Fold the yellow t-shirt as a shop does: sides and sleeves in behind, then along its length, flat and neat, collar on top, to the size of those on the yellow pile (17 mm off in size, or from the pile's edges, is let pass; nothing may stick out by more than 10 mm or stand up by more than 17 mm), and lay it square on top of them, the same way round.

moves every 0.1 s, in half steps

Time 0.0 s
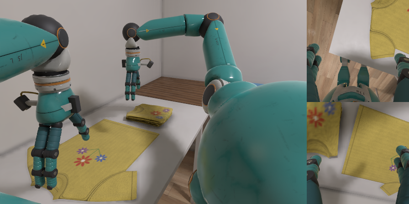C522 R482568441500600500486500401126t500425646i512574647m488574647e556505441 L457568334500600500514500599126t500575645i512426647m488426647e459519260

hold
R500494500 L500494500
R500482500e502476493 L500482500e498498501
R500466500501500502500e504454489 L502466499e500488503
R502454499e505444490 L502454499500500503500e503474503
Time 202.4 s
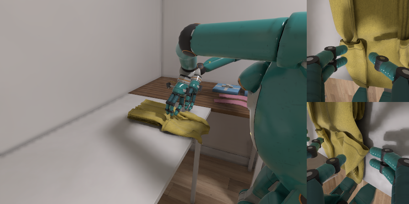C522 R548605486464574443530566568041t500471645i512529647m488528647e638534522 L525600453470593478560537571036t500527645i512474646m488474646e533515399

R500520500
R497518495t500503500i500497500m500497500
R495516491t500502500i500498500m500498500
R493512490t500504499i500497499m500497499
R492508489t500502500i500498500m500498500
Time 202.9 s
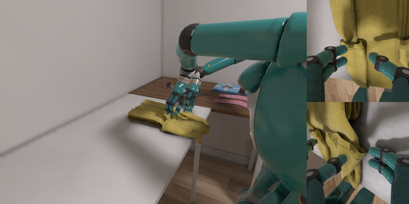C522 R547610485465574443531566568036t500473645i512526646m488526646e636537521 L525600453470593478560537571036t500527645i512474646m488474646e533515399

R491504487t500503500i500497500m500497500
R493502486t500501501
R493502486t500503500i500498500m500498500
R494502488t500509497i500493498m500493498
R495500491t500501500i500499500m500499500
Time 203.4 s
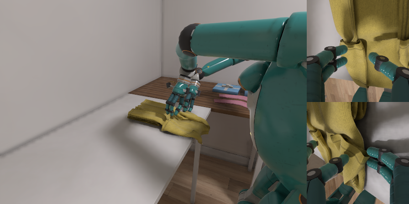C522 R545611482464574443530566568030t500476645i512524646m488524646e634538520 L525600453470593478560537571036t500527645i512474646m488474646e533515399

R497500495t500506499i500495499m500495499
Rt500512496i500490497m500490497
R503500501t500521491i500483494m500483494
R504498503t500519492i500485495m500485495
R503498505i500489497m500489497
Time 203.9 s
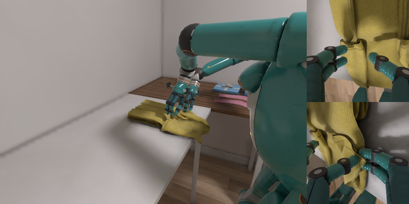C522 R545611481464574444531566568000t500496638i512508641m488509642e634538520 L525600453470593478560537571036t500527645i512474646m488474646e533515399

R502498504t500507498i500492498m500492498
R502498504t500508498i500492498m500491498
R502496504t500509497i500492498m500491497
R503496505t500510496i500491497m500490497
R503496505t500511495i500490496m500489496
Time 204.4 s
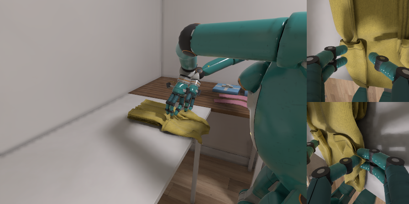C522 R545610482464574444530566568000t500496640i512506643m488508644e635537521 L525600453470593478560537571036t500527645i512474646m488474646e533515399

R502496504i500490496m500488496
R501498502t500512494i500489496
Rm500487495
hold
Rt500513493i500489495m500487494
Rm500486494
Ri500489495
R500498500 Li500499500m500499500
R503492501t500514493i500488495
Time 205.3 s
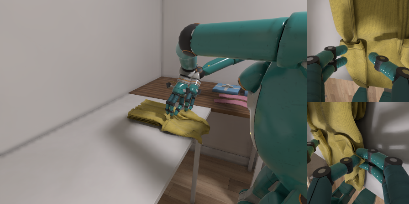C522 R546609483464574444531566568000t500496641i512505644m488507645e635537521 L525600453470593478560537571036t500527645i512474646m488474646e533515399

R505486504 L499502503498500501500t500501500i500498500
R505482506
R506478508t500515492i500488494m500485493 L501504502498500501500t500502500m500499500
R508476507 L500504500498500501500t500501500
R509474504 L499504498498500501500t500501500i500499500m500498500
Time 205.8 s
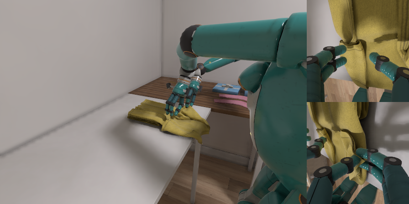C522 R547605484464574444531566568000t500497642i512505645m488507645e638533522 L525600454469592476560538571039t500529645i512473646m488473646e534516400

R509472504i500487494 L497504499498498501500t500501500
R508470507 L497504499498498501500i500498500
R510470506 L500506500496500502500t500501500
R510468506 L500508500t500502500i500498500m500499500
R511468503m500484493 L500512500498500501500
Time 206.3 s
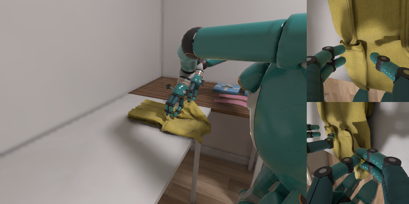C522 R550596485464574444531566568000t500497642i512505645m488507645e642528523 L525602453468591474559540570042t500530645i512471646m488471646e535517401

R511468503e513474502 L499514498498500501500m500498500
R511470503e513474502 L499518498496500502500
R512472505t500515491 L499518498
R513478502 L501520497498500501500
R510476502 L497514499
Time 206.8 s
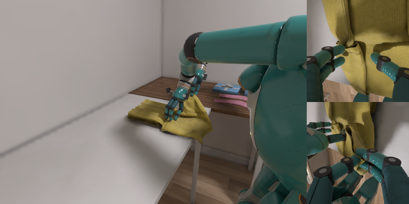C522 R553589486464575444531566568000t500497642i512504645m488507646e645522523 L525606453468590472558542569045t500531645i512470646m488469646e537521402

R508480503 L497510495
R507484501 L495506491
R504490500 L494504488
L494504488
L494504489t500497500i500502500m500502500
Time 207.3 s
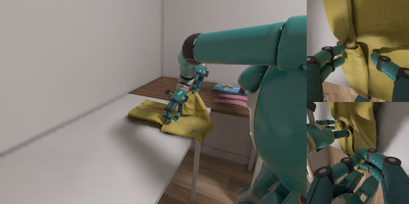C522 R555585487464574444530566568000t500497642i512504645m488507646e647520523 L523608451467590472558543569045t500531645i512470646m488469646e536521401

L494502489t500492498i500506499m500506499
L494502489t500484496i500512498m500511498
L495500491t500479493i500517496m500517496
Lt500485495i500513497m500513497
Lt500494499i500507499m500507499
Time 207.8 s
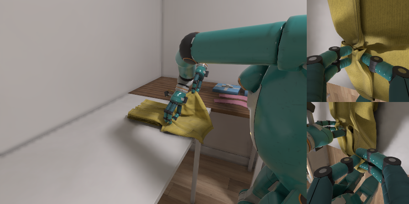C522 R555585487464574443530566568000t500497642i512504645m488507646e647520523 L522609448467590472558543569010t500512640i512485643m488484643e534521399

Lt500501502i500501501m500501501
Lt500505504i500498502m500498502
L500502500t500509504i500493502m500494502
Lt500511504i500491503m500492503
Lt500510503i500492502m500493502
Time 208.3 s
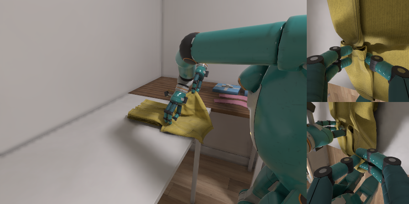C522 R555585487464574443531566568000t500497642i512504645m488507646e647520523 L522609448467590472558543569020t500519644i512481645m488481645e534521399

hold
Lt500500501i500501500m500500501
L501498502t500495499i500504499m500504499
L504498503t500489497i500508498m500508498
L505500504502500499500t500482493i500513496m500513495
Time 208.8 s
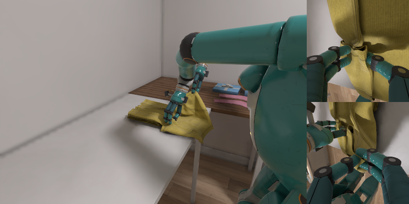C522 R555585487464574443530566568000t500497642i512504645m488507646e647520523 L522609449467590472558543569018t500517644i512482645m488482646e534521399

L505500504t500479490i500517494m500516494
L505500504t500483492i500515495m500514495
L505498504502500499500t500489496i500511497m500511497
L505498504i500510497
L502498504t500489496i500511496m500510497
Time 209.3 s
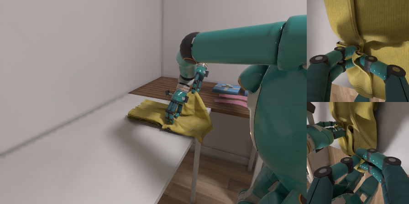C522 R555585487464574443530566568000t500497642i512504645m488507646e647520523 L523608450468591473558541570000t500506641i512491644m488492643e534521400

L502498504502500499500i500512495m500511496
L502496504t500488494
L502496504t500487494i500513495m500511496
L504498503
hold
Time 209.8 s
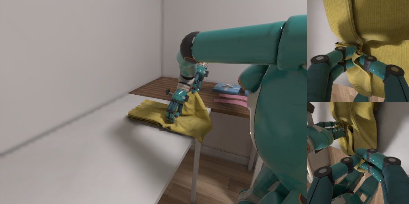C522 R555585487464574443531566568000t500497642i512504645m488507646e647520523 L524608451468591474558540570000t500505642i512491645m488492644e534520400

Lt500486493i500514494m500512495
Lm500513495
hold
Li500515494m500513494
Lt500485492m500513494
L500498500
L501492502502502499500i500515493
L503486501501506497500m500514494
L503480501501508497500
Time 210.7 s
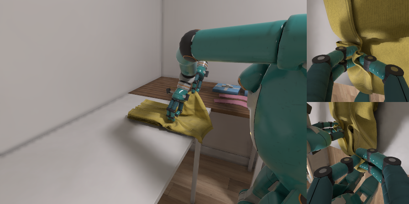C522 R555585487464574443530566568000t500497642i512504645m488507646e647520523 L524606451468592475560540569000t500506642i512492645m488493645e534519399

L504478500501508497500
L507476501503510496500t500484491
L510478502503512496500
L511478503503514496500
L513482504503514496500
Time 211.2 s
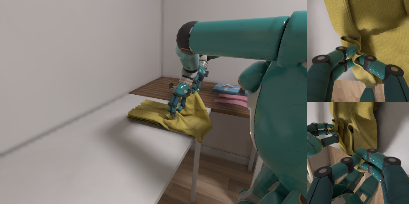C522 R555585487464574443531566568000t500497642i512504645m488507646e647520523 L527600452469593481569536562000t500506642i512492645m488493645e531513397

L513484507503516496500
L513484507503518496500
L514486506504518498500
L514488506504516498500
L513490507504514498500
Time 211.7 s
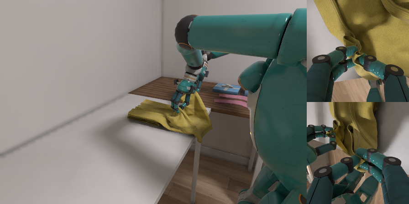C522 R555585487464574443531566568000t500497642i512504645m488507646e647520523 L531596453469594489579533552000t500506642i512492645m488493645e529509396

L509492504504512498500
L505496502502508499500
hold
hold
hold
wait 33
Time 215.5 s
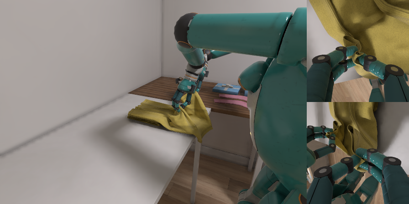C522 R555585487464574443531566568000t500497642i512504645m488507646e647520523 L532595454469595491582532549000t500506642i512492645m488493645e529508395

L504502503500506500500
L506504503502512499500
L511508503501514497500
L511510503501516497500
L512512505502518499500
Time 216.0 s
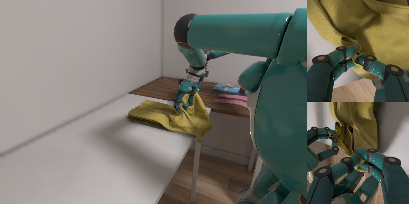C522 R555585487464574443531566568000t500497642i512504645m488507646e647520523 L534597455469595496587530539000t500506642i512492645m488493645e529509395

L512512505503520501500
L514516506502520499500
L514516506502520499500
L514518506501520502500
L513518507501520502500
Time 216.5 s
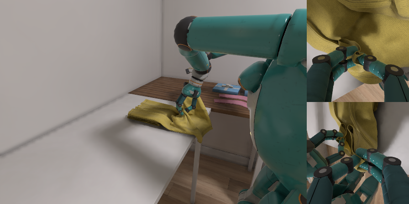C522 R555585487464574444531566568000t500497642i512504645m488507646e647520523 L538601457468595503593530522000t500506642i512492645m488493645e529510395

L513518507501520502500
L512520505501518502500
L512522505501518502500
L507520505501516502500
L507518505501514502500
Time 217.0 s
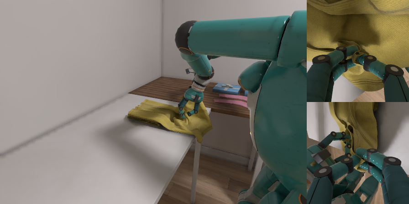C522 R555585487464574443531566568000t500497642i512504645m488507646e647520523 L540606458468594509595531508000t500506642i512492645m488493645e530513396

L507518505501512502500
L506516503500510500500
L502514504498510501500
hold
L501502502
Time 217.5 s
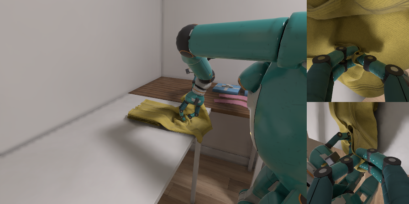C522 R555585487464574443531566568000t500497642i512504645m488507646e647520523 L541610459468594511595533499000t500506642i512492645m488493645e531515397

hold
hold
L504500503503496501500
L505500506503492501500
L508502507502490499500
L510502506502492499500
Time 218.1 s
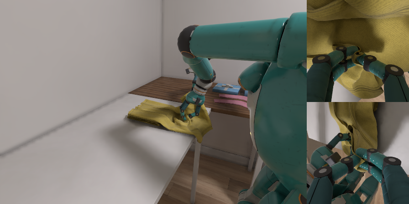C522 R555585487464574444531566568000t500497642i512504645m488507646e647520523 L543610461467594511594532505000t500506642i512492645m488493645e532516398

L509502504500492500500
L507502505500494500500
L510502506502494499500
L509502504t500486493i500513494m500512494
L508502503t500490495i500510496m500509496
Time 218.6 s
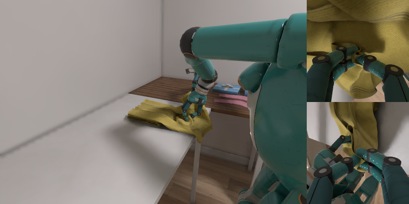C522 R555585487464574443531566568000t500497642i512504645m488507646e647520523 L545611462467594510594532510000t500506642i512492645m488493645e534517400

L508502503499500498500t500491496i500509496m500508496
L507502501500500496500t500495498i500506498m500504498
L507504501499500494500t500504501i500499500m500497500
L508504503499500494500t500510503i500493501m500492502
L511502503499500494500t500510503
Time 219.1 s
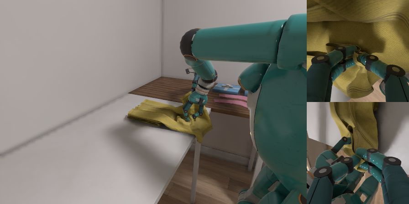C522 R555585487464574443531566568000t500497642i512504645m488507646e647520523 L547611462471595509595528510005t500511644i512489646m488489646e534518400

L513500502500500491500t500512502i500491501m500491501
L513498502500500491500t500505500i500495500m500495500
L513498502500500491500t500504500i500496500m500496500
L513496502501500493500t500502500i500497500m500497500
L512492501503498492500
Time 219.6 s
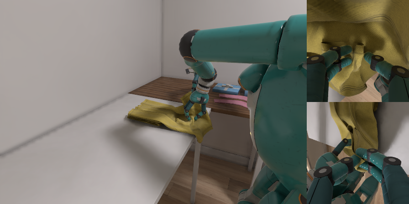C522 R555585487464574443531566568000t500497642i512504645m488507646e647520523 L551611463479597509597521510021t500520645i512481647m488481647e533519399

L512488501503498492500
L510486502503498492500t500501500
L509480500505498493500t500501500i500499500m500499500
L504478500505496493500
L502478499506496495500t500501500i500499500m500499500
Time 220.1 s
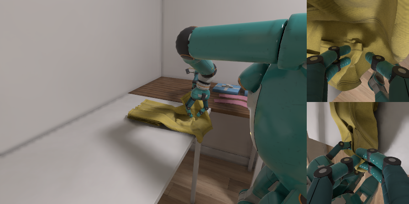C522 R555585487464574443530566568000t500497642i512504645m488507646e647520523 L553606463485598512598514513024t500521646i512480647m488480647e530517397

L496478497506496495500t500501500i500499500m500499500
L492476493508494494500t500502500i500498500m500498500
L488478490508494494500i500499500
L486478490506496495500i500498500
L483476489506494495500i500499500
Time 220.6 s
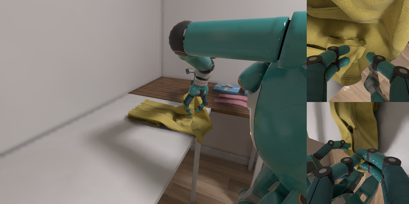C522 R555585487464574443531566568000t500497642i512504645m488507646e647520523 L551600461490598518598507519028t500523646i512478647m488478647e525513391

L477476487508494494500t500501500i500499500m500499500
L476476483508494494500i500499500
L478478484506494495500
L486488491
hold
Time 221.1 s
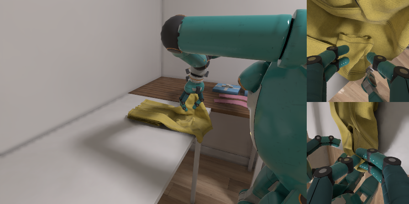C522 R555585487464574444530566568000t500497642i512504645m488507646e647520523 L546595458493597523597502523029t500524646i512477647m488477647e519510383

L502500499
hold
L502500499500498500500t500499500i500501500m500501500
L509508495498492496500t500496499i500504499m500503499
L516514492495486496500t500496500i500504500m500504500
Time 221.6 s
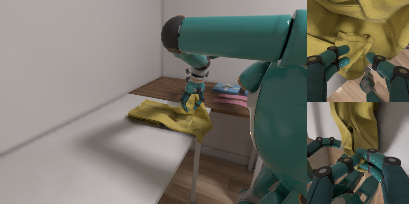C522 R555585487464574444530566568000t500497642i512504645m488507646e647520523 L547595458493597522597501526028t500523645i512478647m488478647e519511383

L520518490493482495500t500496499i500504499m500504499
L520518490493480495500t500490497i500508498m500508498
L518518491494482497500t500498500i500501500m500501500e507506514
L519518493495482496500t500495499i500504499m500504499e509506513
L516518492495482496500t500501502i500500501m500500501
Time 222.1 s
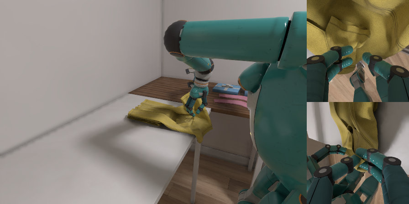C522 R555585487464574444530566568000t500497642i512504645m488507646e647520523 L552601455494599515590499544014t500515644i512484646m488484646e521513386

L514518493494484497500t500499500i500502500m500501500
L515524494493486495500t500492497i500507498m500507498
L515524494495484496500t500498501i500504501m500503501
L513522495495484496500
L509522495495486496500t500500501i500501500m500500501
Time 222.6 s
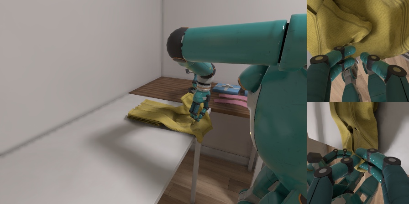C522 R555585487464574443531566568000t500497642i512504645m488507646e647520523 L556607453496600509583498556008t500513645i512488647m488487646e523518389

L507522496495488496500t500491496i500507497m500507497
L506520499496492497500t500499500i500501500m500501500
L500516504496496497500t500502501i500499501
L493512508
L489508513497500499500i500498501
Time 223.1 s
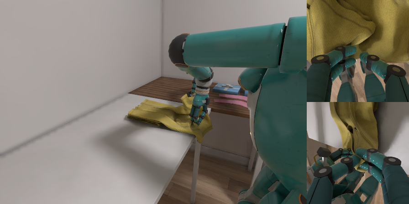C522 R555585487464574444531566568000t500497642i512504645m488507646e647520523 L556611453498600506580498561005t500512645i512490646m488489646e525522390

L485506515
L483504515
L485500515
L485498515500500500500
L486498512
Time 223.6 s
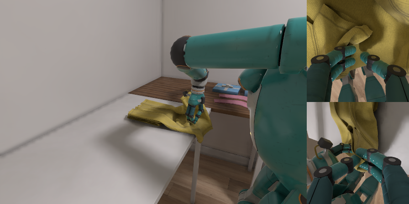C522 R555585487464574444531566568000t500497642i512504645m488507646e647520523 L552612457499600505580498560006t500512645i512489647m488489646e526523391

L486498512
L486500512
L485500515
L485500515
L487500514
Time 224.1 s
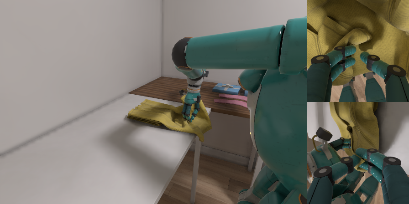C522 R555585487464574444531566568000t500497642i512504645m488507646e647520523 L548611461499600505580498560007t500512645i512489647m488489646e527524393

L487500514
L487500514
L487500514
L487500514
L489500513
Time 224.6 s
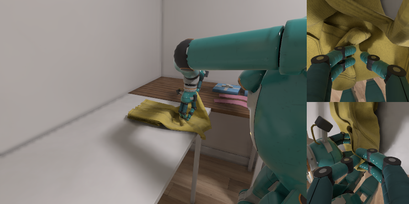C522 R555585487464574444531566568000t500497642i512504645m488507646e647520523 L544611465499600505580498560007t500512645i512489647m488489646e529525394

L488500511
L487498509
L484494508
L483490507503500501500
L485482506504500500500
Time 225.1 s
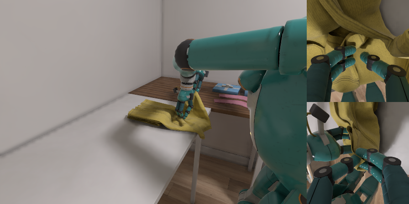C522 R555585487464574443530566568000t500497642i512504645m488507646e647520523 L540610467499600506580498560007t500512645i512489647m488489646e530525395

L484478504504500500500
L488478502504500500500
L489480501507500501500t500501500i500498500m500499500
L488478499507500501500
L489478497507498501500t500503500i500497500m500497500
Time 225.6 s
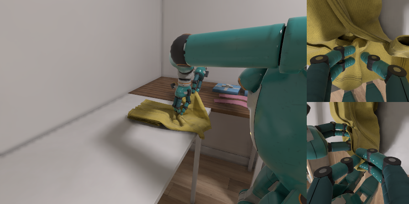C522 R555585487464574443530566568000t500497642i512504645m488507646e647520523 L537604468498599511580495560008t500513645i512488647m488488646e526522392

L488478495507498501500m500498500
L486478491507498501500t500504500i500497500m500496500
L487478489507498501500
L488476486508496503500t500504500i500496500m500496500
L488474486508496503500
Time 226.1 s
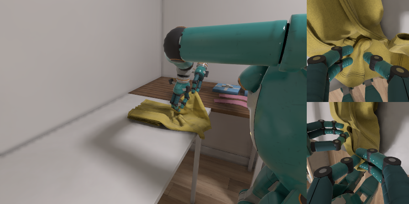C522 R555585487464574443530566568000t500497642i512504645m488507646e647520523 L534597465496598519578491562017t500518645i512484647m488483646e521517386

L490476485507496501500
L494486489504498500500
L498496496
hold
hold
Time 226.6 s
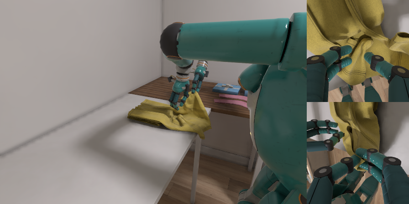C522 R555585487464574443531566568000t500497642i512504645m488507646e647520523 L533595464496598522577489563020t500519645i512482647m488482646e518515382

hold
hold
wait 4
R502500504 L506506508497502506500i500499500m500499500
R503500505498500501500 L512512514490504512500t500501500m500498500
R504502507 L514514518487504514500
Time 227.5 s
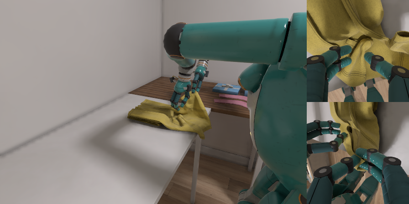C522 R555585487464574443530567568000t500497642i512504645m488507646e648520523 L534597465491598517579496561021t500520645i512481647m488481647e521515386

R505502506498500501500 L515514519487504514500t500502500i500498500m500498500
R505500506498500501500 L514516518487504514500
R506500508 L513516516487504514500i500498500
R505500509498500501500 L512516514489504513500t500501500m500499500
R505500509 L511516512492502511500t500501500
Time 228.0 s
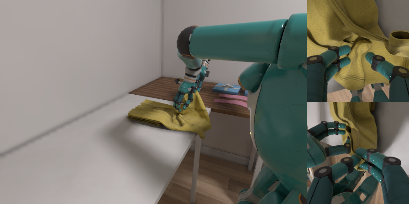C522 R556585489463573442530568567000t500497642i512504645m488507646e649520523 L537601469480598506580513558025t500522645i512479647m488479647e531517397

R505500509498500501500 L507518510494502510500
R504500507 L506518508493502508500t500501500i500499500m500499500
R504502507 L507520505493502508500
R503500505498500501500 L506520503495502507500
R502500504 L505520504496502505500
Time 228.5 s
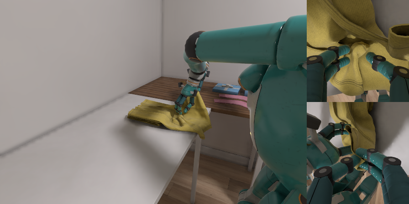C522 R557585491463572441529569566000t500497642i512504645m488507646e650520523 L539606471473596501580522556027t500523645i512478647m488478647e538520403

L502520504496502505500
L501520502
L500520500
L500516500
L502510499
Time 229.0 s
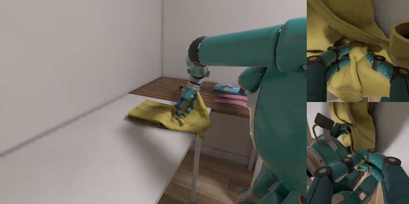C522 R557585491463572441529569566000t500497642i512504645m488507646e650520523 L539611471471596500580524555027t500523645i512478647m488478647e542524405

hold
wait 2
Lt500499500i500502500m500501500
L497500499t500495499i500505499m500505499
Lt500498500i500502500m500502500
Lt500494498i500505498m500505498
